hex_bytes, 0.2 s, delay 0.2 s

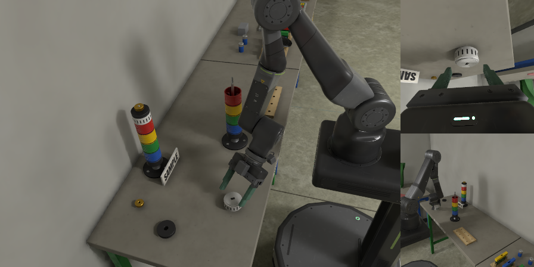R 15 858 622, -54 72 -43, 63 0 -78, 76. Base. Camera 911, -7 69 72, 99 10 0

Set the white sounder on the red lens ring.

85C80285E7FD80A80361F800800800
